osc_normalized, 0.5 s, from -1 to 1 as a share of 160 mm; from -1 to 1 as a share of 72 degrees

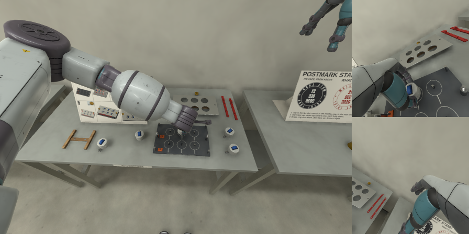R 669 -466 490, 0 0 -100, 100 0 0, 119, tips 21 -14 152, 30 130 154, 6 130 155. L 571 -16 64, 0 0 -100, -99 -15 0, 41, tips 21 -27 153, 30 -89 155, 6 -88 154. Base. Head 3 50. Camera 143 3 663, 64 3 -77, 4 -100 0

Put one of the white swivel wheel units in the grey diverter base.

[0.000, 0.000, 0.000, 0.000, 0.000, 0.000, -1.00, 0.000, 0.000, 0.000, 0.000, 0.000, 0.000, 0.000, 0.000, 0.000, -0.003, -0.003, -0.076, 0.000, 0.000, 0.000, 0.57, 0.000, 0.000, 0.000, 0.000, 0.000, 0.000, 0.000, 0.000, 0.000, 0.000, 0.000, 0.000, 0.000, 0.000]
